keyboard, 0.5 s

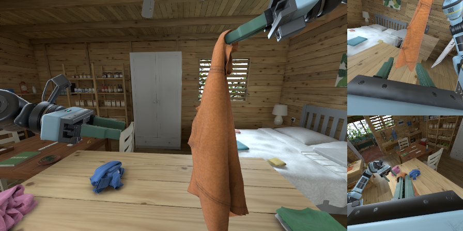R 129 -106 321, -84 35 42, 45 0 89, 3. L -137 99 305, 94 25 22, 23 0 -97, 60. Base. Head 5 12. Camera 1338, 0 21 98, 100 0 0

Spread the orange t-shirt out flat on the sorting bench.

R> x2
